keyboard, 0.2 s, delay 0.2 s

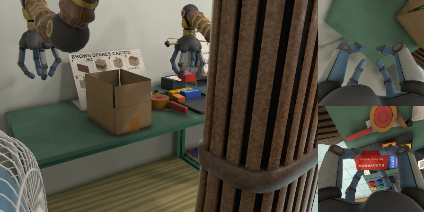R 144 304 1378, -1 100 2, 46 -1 89, 79, tips 0 -50 178, 49 -2 178, -2 49 178, -50 2 178. L -483 262 1129, -3 100 6, 83 -1 55, 50, tips 0 35 179, 35 0 179, 0 -35 179, -35 0 179. Base. Camera 1296, 0 33 94, 100 -1 0

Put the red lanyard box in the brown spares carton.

R> a42 r21 s33 i2 e10 j3 x15
